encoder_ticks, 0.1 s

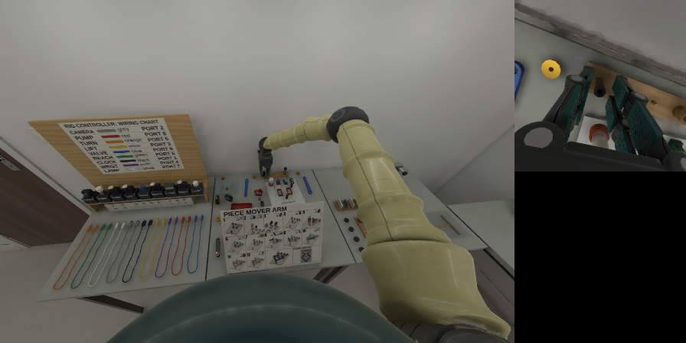R joints 96 14 39 65 -60 -47 33, 920 -127 44, 7 0 -100, 9 -100 0, 28. Torso joints 775. Base. Head -5 45. Camera 132 -8 846, 70 -6 -71, -9 -100 0
3143,2210,2491,2792,1360,1517,2422,28,775,0,0,2048,1990,2560

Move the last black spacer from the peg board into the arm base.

3141,2208,2492,2788,1362,1515,2420,28,775,0,0,2048,1990,2560
